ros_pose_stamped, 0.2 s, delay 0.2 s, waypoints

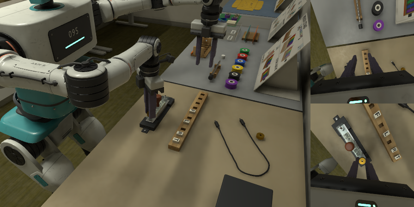R 381 57 55, 0 1 -100, 71 -71 -1, 25. L 515 331 156, 0 0 -100, 100 -7 0, 44. Base. Camera 661 -628 613, -29 77 -57, 94 35 0
right_pose: {position: {x: 0.3809, y: 0.0571, z: 0.0550}, orientation: {x: -0.924, y: -0.383, z: -0.002, w: 0.004}}
right_gripper: {position: 0.0246}
left_pose: {position: {x: 0.5154, y: 0.3306, z: 0.1560}, orientation: {x: -0.731, y: -0.683, z: -0.001, w: 0.001}}
left_gripper: {position: 0.0442}
base: {forward: 0.0000, left: 0.0000, turn_left: 0.000}

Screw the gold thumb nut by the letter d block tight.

right_pose: {position: {x: 0.3811, y: 0.0574, z: 0.0550}, orientation: {x: -0.933, y: -0.361, z: 0.001, w: 0.005}}
right_gripper: {position: 0.0218}
left_pose: {position: {x: 0.5163, y: 0.3300, z: 0.1553}, orientation: {x: -0.732, y: -0.681, z: 0.001, w: -0.001}}
base: {forward: -0.0007, left: 0.0000, turn_left: 0.000}
